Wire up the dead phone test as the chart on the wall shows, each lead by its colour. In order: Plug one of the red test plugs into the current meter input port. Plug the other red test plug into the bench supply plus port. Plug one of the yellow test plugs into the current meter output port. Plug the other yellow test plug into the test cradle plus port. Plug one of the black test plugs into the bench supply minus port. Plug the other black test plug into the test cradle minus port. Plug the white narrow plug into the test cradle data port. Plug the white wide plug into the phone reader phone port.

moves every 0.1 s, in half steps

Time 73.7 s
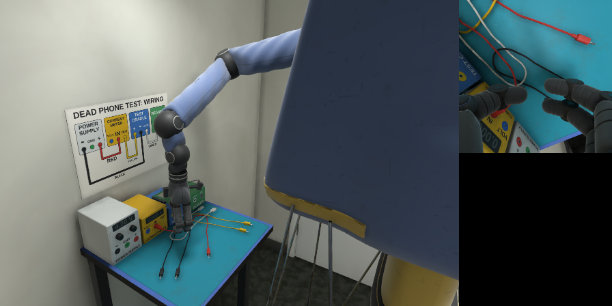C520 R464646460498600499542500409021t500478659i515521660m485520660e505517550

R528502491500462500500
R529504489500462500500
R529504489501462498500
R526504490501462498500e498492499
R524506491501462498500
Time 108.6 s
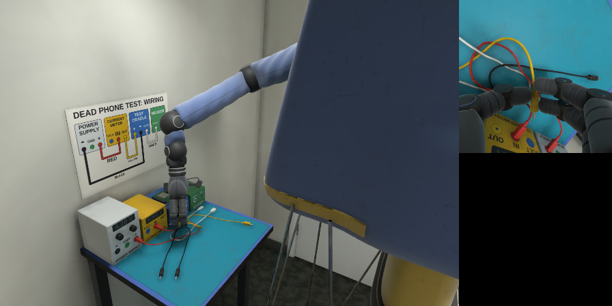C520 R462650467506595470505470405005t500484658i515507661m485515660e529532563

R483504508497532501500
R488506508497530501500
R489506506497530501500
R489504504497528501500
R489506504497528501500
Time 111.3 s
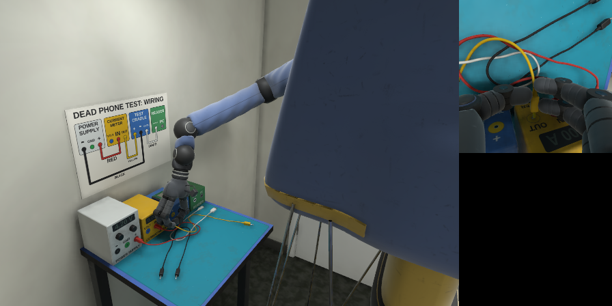C520 R453655473482593468447463424004t500484658i515507661m485515660e546544567

R495498502
R495498502
R495498502
hold
hold
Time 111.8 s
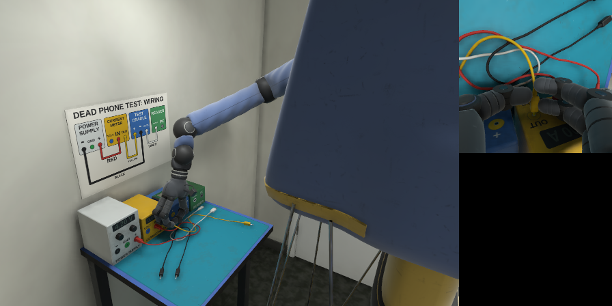C520 R452655474482593468447463424004t500484658i515507661m485515660e546544567

hold
hold
R498498499t500505498i500496498
R496498500502500501500t500506497i500495497m500495497
R495498502m500494497
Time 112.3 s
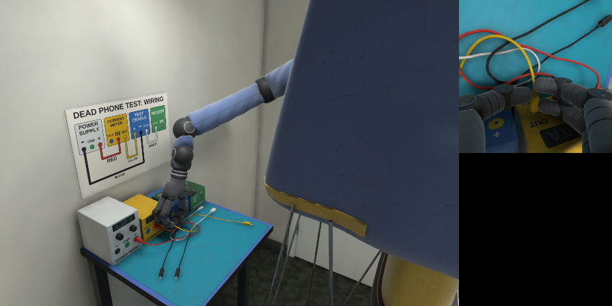C520 R451655474482593468447464423004t500484658i515507661m485514660e546544567

R494496504502498501500t500507497
R492498503
R490498502501500503500
R488498503501500503500
R489496506
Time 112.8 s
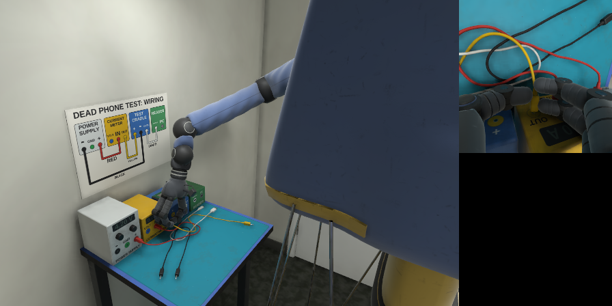C520 R451655474481593469448464423004t500485659i515507660m485514660e546544567

R489496506502500501500
hold
hold
hold
R492498503501498503500
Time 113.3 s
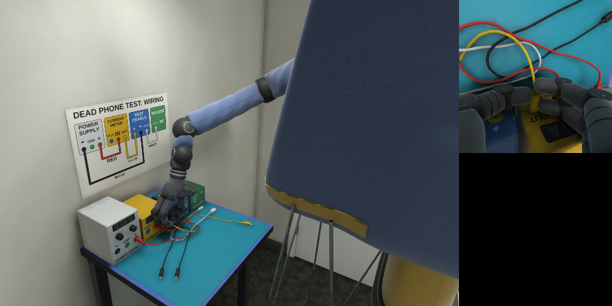C520 R450655475481593469449464422004t500485659i515507660m485514660e546543567

hold
R489496504
hold
R489498504502500501500
hold
hold
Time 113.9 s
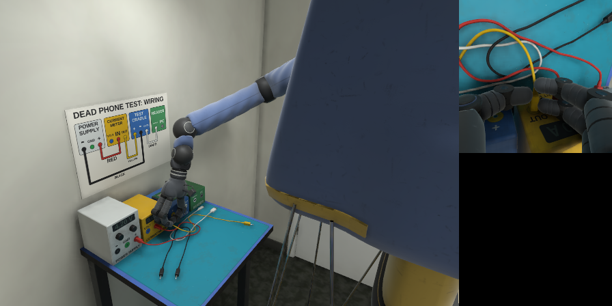C520 R450655475480593470450464421004t500485659i515507660m485514660e546543567

R492496503t500506497m500495498
R495498502t500505498i500496498m500496498
R496498500t500504498
R498498499t500503499i500497499m500497499
R499498497
R502500496t500502499
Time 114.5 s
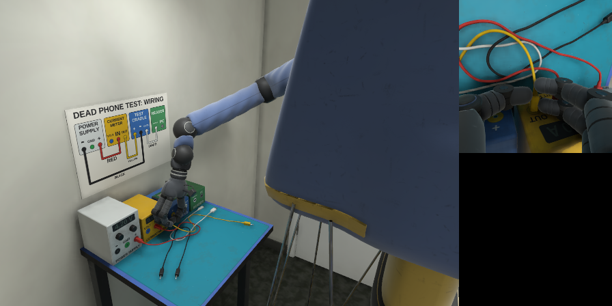C520 R450655475480593470450464421005t500484659i515508661m485514661e546543567

R505500494m500498499
R508500493
Ri500498499
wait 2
Rt500502499i500499499
Rt500499499i500504499m500500499
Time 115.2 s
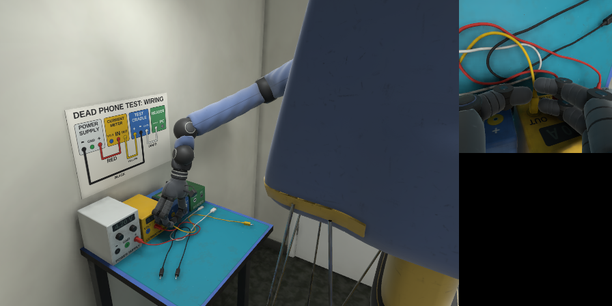C520 R451655474480593470450464421005t500484659i515507660m485515661e547544567

Rt500497500i500509500m500503500
Rt500496500i500510500m500503500
Rm500503499
hold
Rm500501500
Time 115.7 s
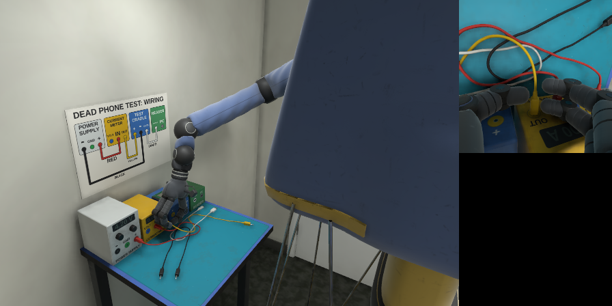C520 R451656474480593470450464421016t500480659i515518660m485518660e547544567

hold
R501494498e500492504
R504488500
R508482501t500498500i500502500m500502500
R511478500
R513476499i500502500
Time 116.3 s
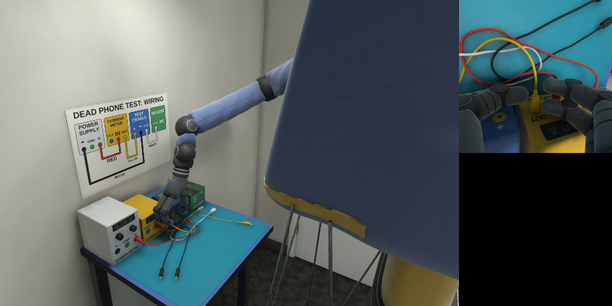C520 R453653475480593470450464421019t500479659i515519660m485520660e548542569

R518476499
R515480496
R508490497
hold
hold
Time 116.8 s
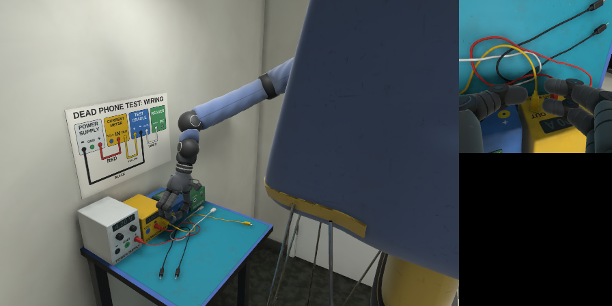C520 R455649475480593470450464421020t500478659i515520660m485520660e550540570

hold
R502496496500492500500
R503494497501482498500
R503492497503478499500
R503492497503478499500
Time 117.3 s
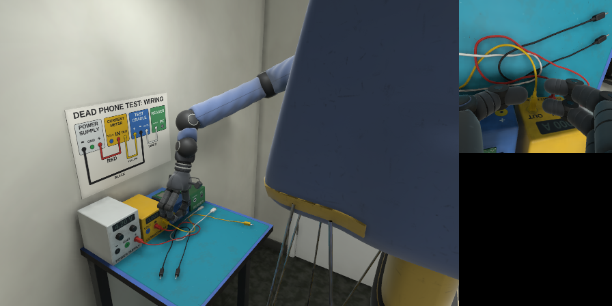C520 R456648475484594469460465415020t500478659i515520660m485521660e548538570

R506492496503476499500
R509490495503476499500e480478500
R511490494503474497500
R513490495503474497500
R514490498503472499500
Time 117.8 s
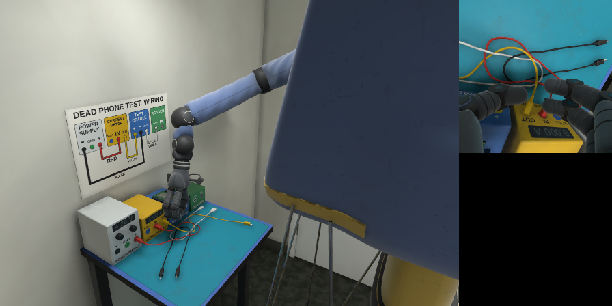C520 R459647474492595468480467408020t500478659i515520660m485521660e543534570

R516490498503472499500
R518490499503470499500
R518490499504470500500
R517490501505468498500
R519490502505468498500
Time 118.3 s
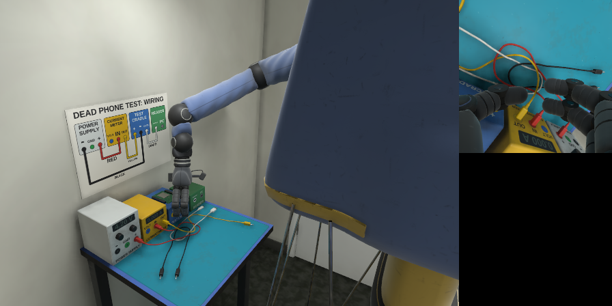C520 R464645475501595470507470405020t500478659i515520660m485521660e538529569

R521490503503468499500
R525492503504468500500
R526492501504466500500e483476499
R526492501504466500500
R525492503504464500500
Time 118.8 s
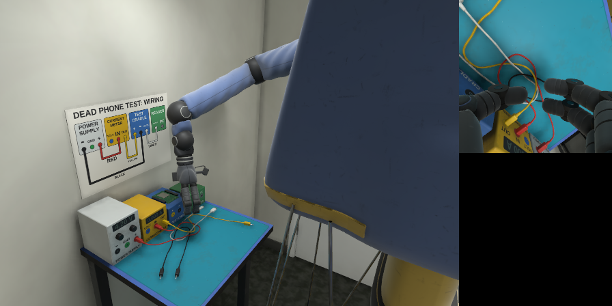C520 R470643477509596475536474411020t500478659i515520660m485521660e534523569

R528494502504464500500
R527494503504464502500
R527494503504464502500
R530494502504464502500
R530494502504464502500e486480496
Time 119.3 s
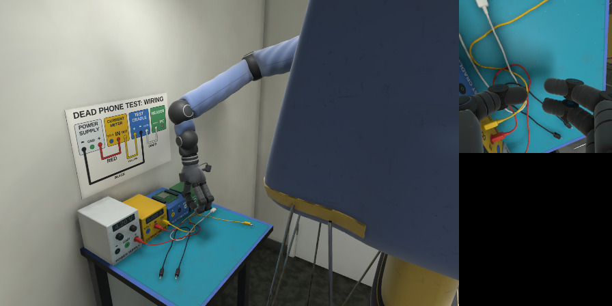C520 R478642478514597482565477427020t500478659i515520660m485521660e532520569

R531498503504462502500
R530498502504462502500
R531500503504462502500
R529498504504464502500
R531498505503464503500
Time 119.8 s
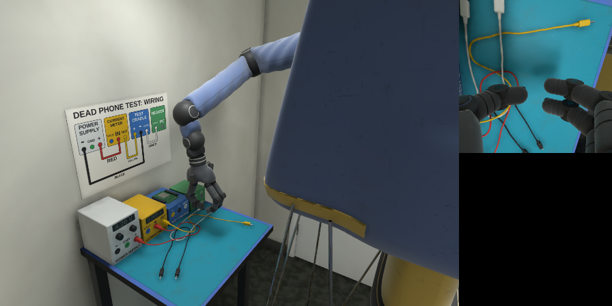C520 R486642480517598490586481453020t500478659i515520660m485521660e529516568

R532498508503462503500
R532500508503462503500
R531500505501462503500
R532502506501462503500e505488504
R530502507503462503500
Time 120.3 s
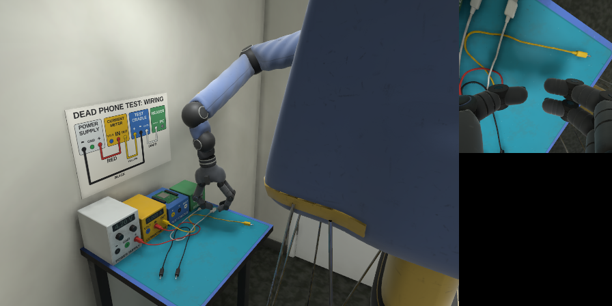C520 R494643483516599497597484483020t500478659i515520660m485521660e530513569

R532500508503464503500
R532498506501464503500
R532500506501464503500
R533502504500462504500
R531506505498464504500
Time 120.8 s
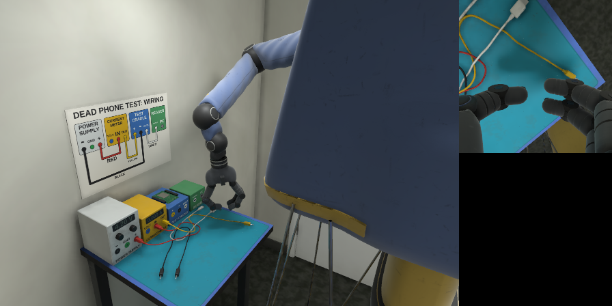C520 R502644485512599502598488517020t500478659i515520660m485521660e533512571

R529508504499464502500
R529506504499464502500
R527504503500466504500e523498512
R530506502498466504500
R529510504498466504500
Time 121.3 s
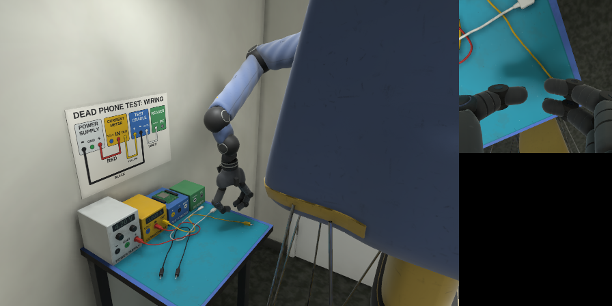C520 R510646487508600505585491551020t500478659i515520660m485521660e538513573

R526510505498468504500
R524512504498468504500
R521512503499468502500
R519512502499468502500
R517514501497470501500e532502512
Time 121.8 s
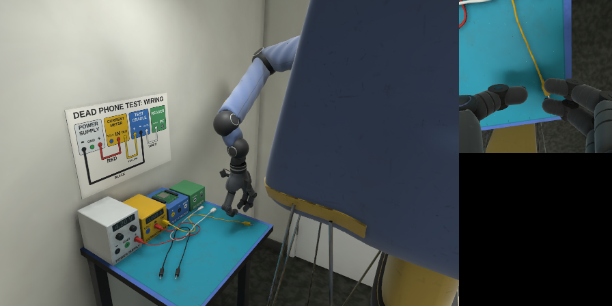C520 R516650489504600505566494574020t500478659i515520660m485521660e544515576

R516514503497472503500
R514514504498472504500
R514516504499472502500
R513514501497474501500
R510514498497474501500
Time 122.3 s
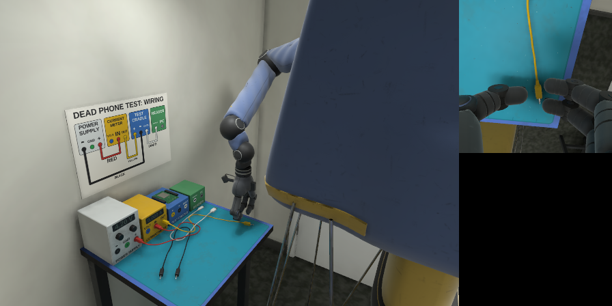C520 R519655490502600503545497589020t500478659i515520660m485521660e551517577

R507514499497476501500
R503512497497476501500e540520509
R503510499497478501500e552532510
R504510500497480501500
R503510499499484502500
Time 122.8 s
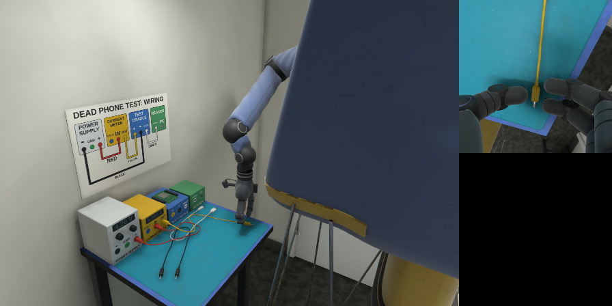C520 R520658490501600501526499597020t500478659i515520660m485521660e558523579

R501506498499490502500
R502506496
R502502495500498500500
R502500496
hold
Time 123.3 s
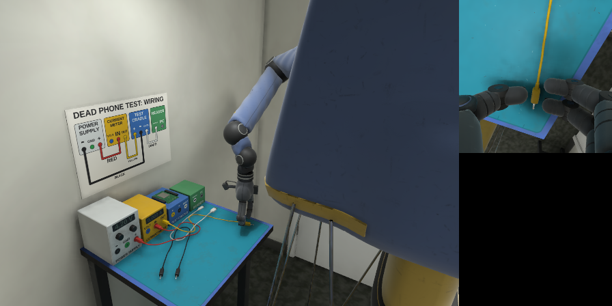C520 R521660490500600501522499597020t500478659i515520660m485521660e559524579

hold
hold
R501506498
R501512498
R501514498
R499512497
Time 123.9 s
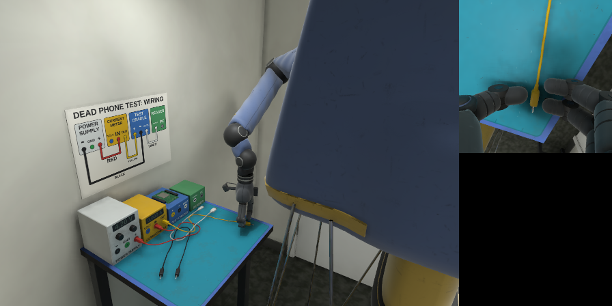C520 R521662491500600501522499597020t500478659i515520660m485521660e560525578

R502512496
R502508496
hold
hold
R501498498t500505500i500496500m500496500
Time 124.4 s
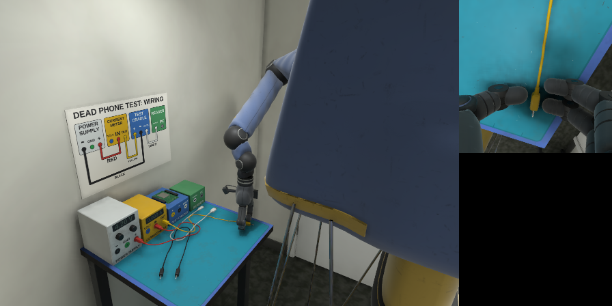C520 R521664490500600501522499597020t500478659i515520660m485521660e560527578

Rt500506500i500495500m500495500
Ri500495500m500495500
Rt500504500i500495500m500495500
Rt500503500i500495500m500495500
Rt500498500i500495500m500499500
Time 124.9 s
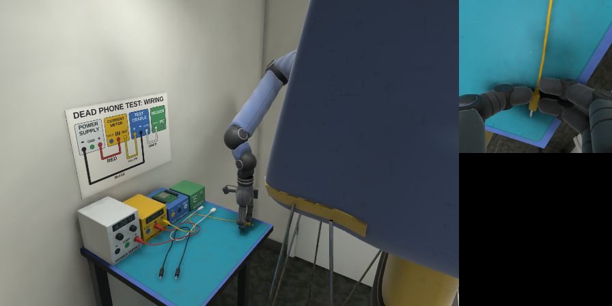C520 R521665490500600501522499597007t500485659i515513661m485514661e560527578

Ri500494500
Ri500494499
Ri500494499
Ri500494500
Rt500502499i500499499m500499499
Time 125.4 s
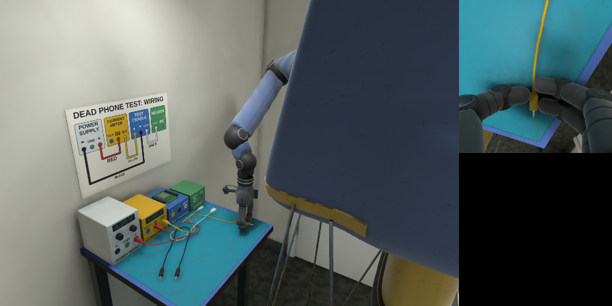C520 R521665490500600501522499597007t500481659i515507661m485514661e560527578

Rt500504499i500499499m500497499
R501494498t500506498i500498497m500496498
R501488498i500497498
R501482498m500496498
R500480496
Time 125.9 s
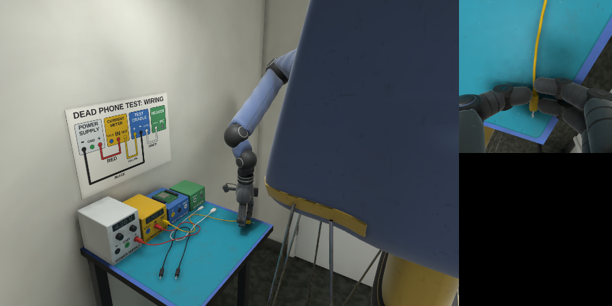C520 R521662491500600501522499597004t500484658i515507660m485514660e560526579

R502480496
R501478498
R501484498
hold
hold
hold
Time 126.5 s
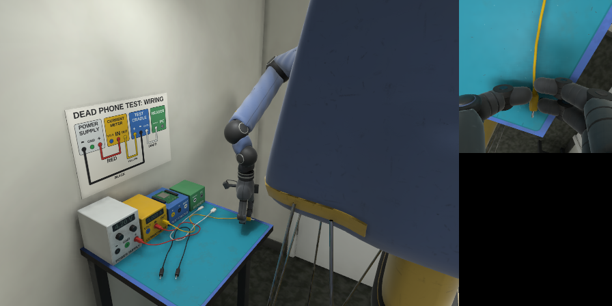C520 R521659491500600501522499597004t500484658i515507660m485514660e561523579

R499496497500508500500
R497494497502518501500
R496492494502522501500
R495490491503522499500
R495488491503524499500
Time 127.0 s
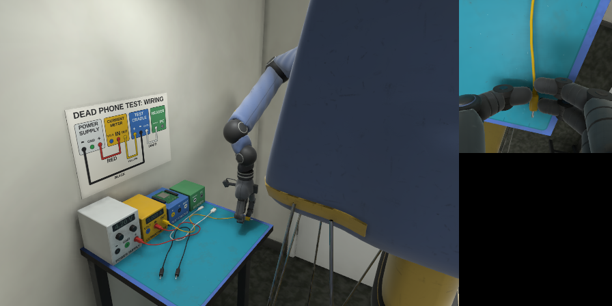C520 R520658490500600501534499594004t500484658i515507660m485514660e559524579

R493488490503524499500
R493488492503526499500e489494500
R493488492503526499500
R492486490503528499500
R491486487503528499500
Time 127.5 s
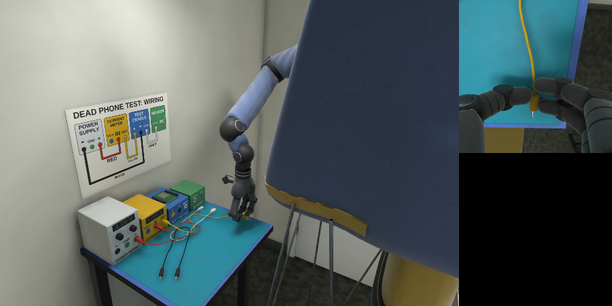C520 R519656489501600503555497583004t500484658i515507660m485514660e554523577

R487486485503530499500
R487488485501530498500
R485488485501530498500e478496495
R485488485503532499500
R483488484503534499500
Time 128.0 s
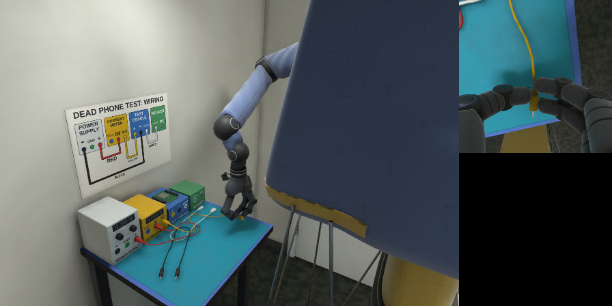C520 R515653485503600504579495562004t500484658i515507660m485514660e547523575

R481488483503534499500
R481490483501534498500
R480492482501534498500
R479492484502534496500
R479492484502534496500e476496489
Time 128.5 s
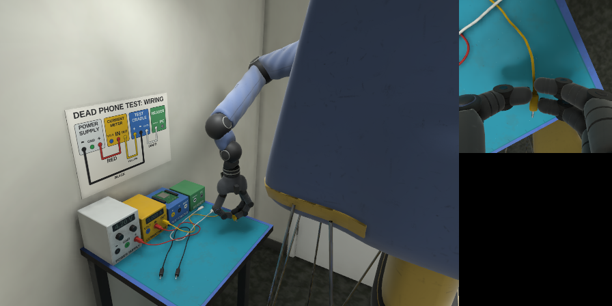C520 R509650481506600503594493534004t500484658i515507660m485514660e540524571

R476492485503536499500
R476492485503536499500
R476494485501536498500e479492493
R474494484501536498500e466468493
R472492485499538497500
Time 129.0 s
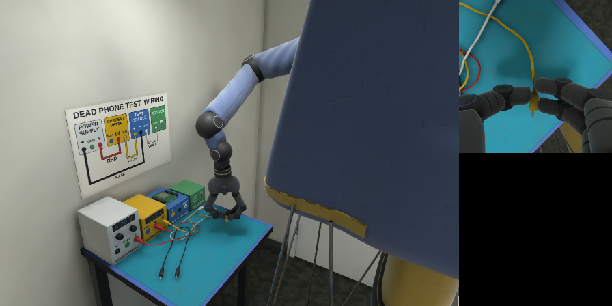C520 R503649478509600502600491500004t500484658i515507660m485514660e531521568

R473492486499538497500e485488493
R473494488501538498500
R470494489501538498500
R469494491499538497500
R470494493499538497500
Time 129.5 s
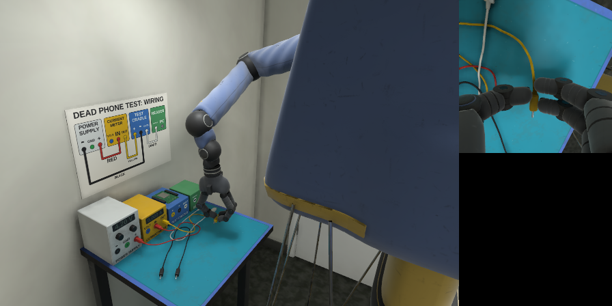C520 R495648475511599498593489465004t500484658i515507660m485514660e527520566

R468494494499538497500
R468496492499536497500
R468496494498536499500
R470498498498538499500
R471498500498538499500e507502503
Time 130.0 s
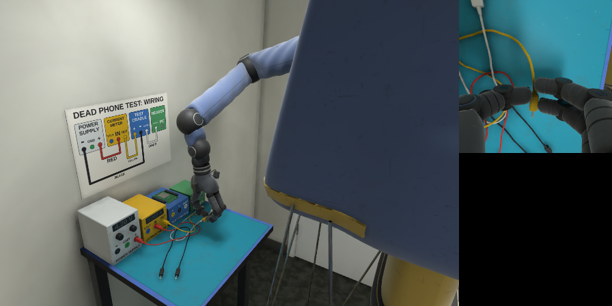C520 R486647474512599493575486435004t500484658i515507660m485514660e528522566

R473500501498538499500
R472498503498536499500
R474498504498536499500
R472498503498536499500
R472500503498536499500
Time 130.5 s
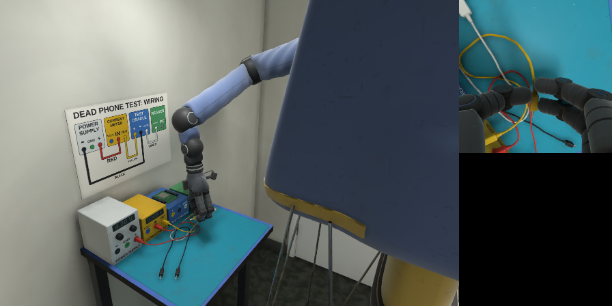C520 R479648476510599487549484414004t500484658i515507660m485514660e530524567

R473502506498536499500
R476502505498536499500
R476502505498534499500
R474502504498532499500
R476502505499532502500
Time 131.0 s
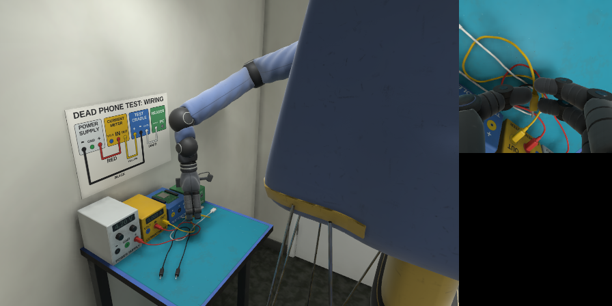C520 R472649477507598483519482403004t500484658i515507660m485514660e533527567

R480502506499534502500e517506506
R481504507497532501500
R483504508497530501500
R486506507498530499500
R486506507498530499500
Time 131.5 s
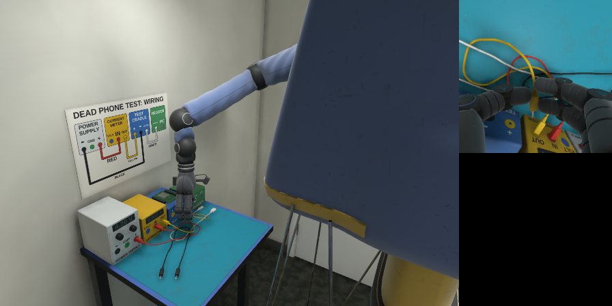C520 R467650480501598480489480403004t500484658i515507660m485514660e537530568

R487508505497528501500e527530503
R489508504499528502500
R491508505499526502500
R489506504499526502500
R492506503497524501500
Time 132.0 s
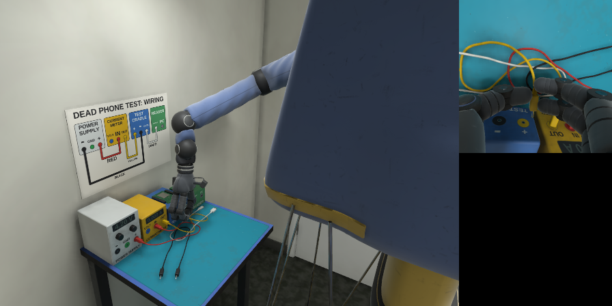C520 R463653482495598479465478409004t500484658i515507660m485514660e542536569

R491504505499524502500
R493504506499522502500
R497504503499520502500
R497502501500512500500
R496502500500506500500
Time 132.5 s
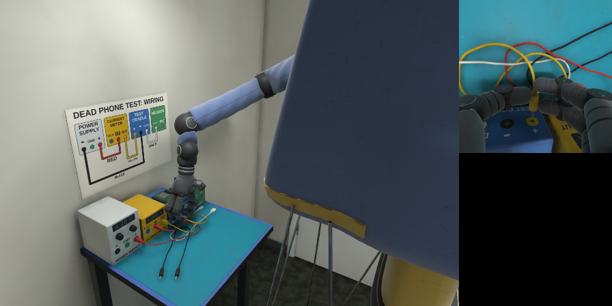C520 R462655483491597479450477417004t500484658i515507660m485514660e546539569

R496500498
hold
hold
R501496498502498501500
hold
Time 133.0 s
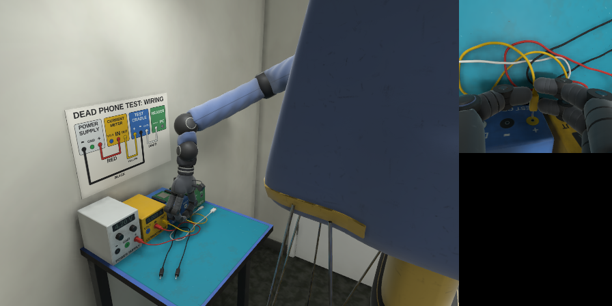C520 R461655483491597479449477417004t500484658i515507660m485514660e546539569

R498496499
hold
hold
R499498497
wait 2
R498498499
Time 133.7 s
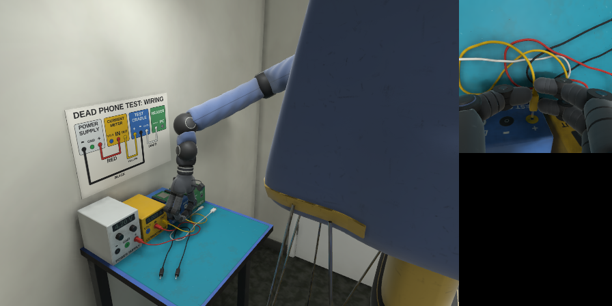C520 R461655484491597479449477417004t500484658i515507660m485514660e546539569

hold
R496496500
R496496500
R496496500
R494496499
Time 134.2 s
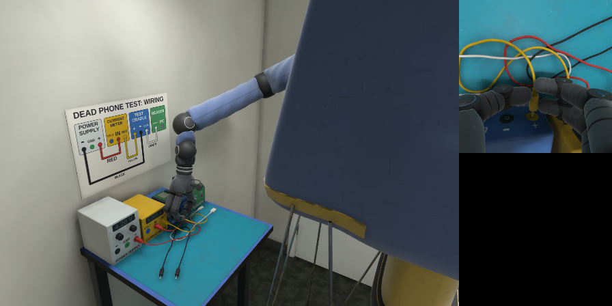C520 R460655484491597479449477417004t500484658i515507661m485514660e545538569

R493496501
R493498501
R493498501
hold
hold
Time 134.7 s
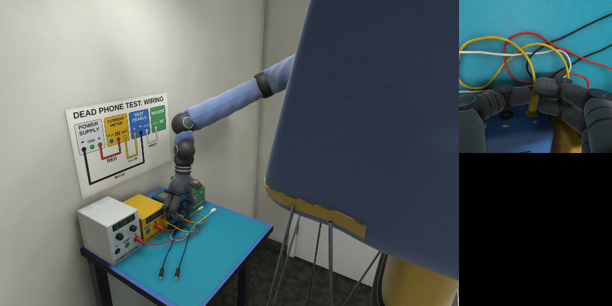C520 R458655485491597479449477417005t500484658i515508661m485514660e544538569

hold
R497496501501498503500t500506497i500495497m500495498
R495496502i500494497m500494498
R492498503
R491498505502498501500m500494497
R490498507503498503500t500507497
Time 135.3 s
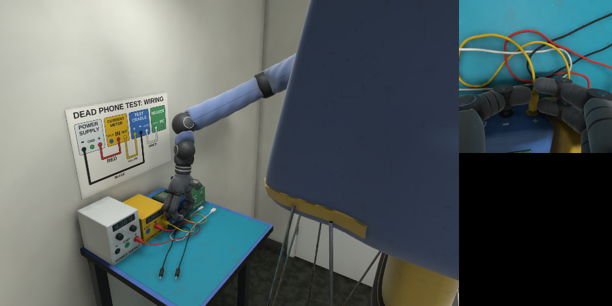C520 R458655485490597480451477416004t500484659i515507661m485513660e545538569

R489498506
R490498507
R491498505502500501500
R491498505
hold
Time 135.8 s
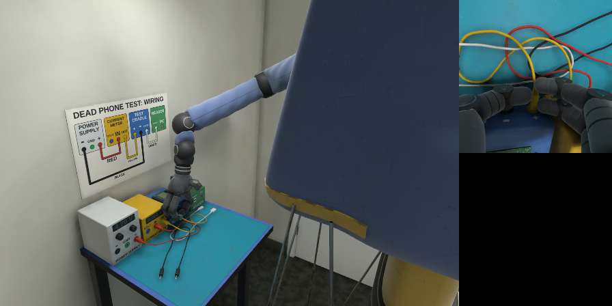C520 R457655486488597481452478415004t500484659i515507661m485513660e545538569

hold
R495498502t500505497
R496498500t500504498i500495498m500496498
R497498501i500496498
R500498500t500503498
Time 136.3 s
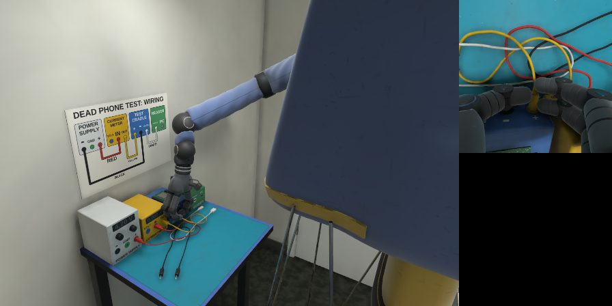C520 R457655486488597481452478415004t500484659i515507661m485513661e545538569

R503498499t500503499m500497499
R503498497i500497499
R506498496
R509500495t500503499
hold
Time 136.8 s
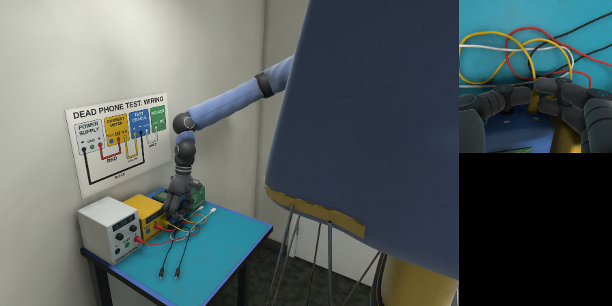C520 R458655486488597481452478415004t500484659i515508661m485514661e545538569

Rt500502499
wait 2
R504498495i500498498m500498498
Rt500500499i500504499m500501499
R504492495t500497500i500509499m500503499
R506486496t500499500m500502500
R508480497t500495500i500510500m500506500
